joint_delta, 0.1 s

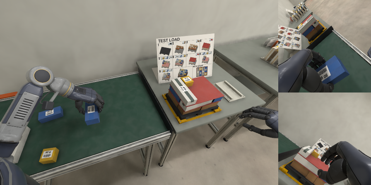R joints 91 26 -41 96 99 -87 -64, 424 -359 205, 56 44 -70, 55 43 71, 21, tips 15 28 124, 21 65 126, 4 64 125, -13 65 122, -27 67 110. L joints 70 56 -64 99 86 -94 -49, 426 261 161, 0 0 -100, -35 94 0, 49, tips 15 -13 124, 21 -77 125, 4 -77 125, -12 -77 122, -27 -74 109. Torso joints 581. Base. Camera 112 10 643, 68 9 -73, 12 -99 0

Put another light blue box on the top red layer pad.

Rt500500500i500500500m500500500r500500500l500500500 L426514495521476541589486t499490499i500504499m500503499r500501500l500500500 B500500500
